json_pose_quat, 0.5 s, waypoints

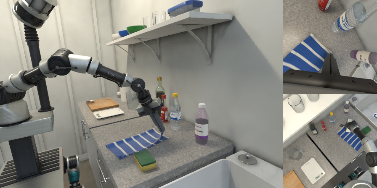R 363 687 58, 14 40 -91, 71 60 37, 2. Camera 1058 249 438, -88 42 -22, 44 89 -7
{"arm": {"position": [0.363, 0.687, 0.058], "rotation": [0.016, -0.391, -0.895, -0.215], "gripper": 0.002}}

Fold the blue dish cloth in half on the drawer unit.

{"arm": {"position": [0.373, 0.698, 0.021], "rotation": [0.020, -0.367, -0.901, -0.231], "gripper": 0.005}}
